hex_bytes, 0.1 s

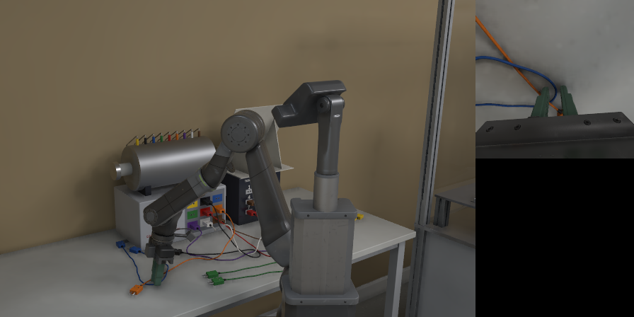R -240 765 1445, -16 98 -8, 45 0 -89, 19. Base. Camera 781, 0 25 97, 100 -1 0

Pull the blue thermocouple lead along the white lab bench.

800800800800800800FFE800800800
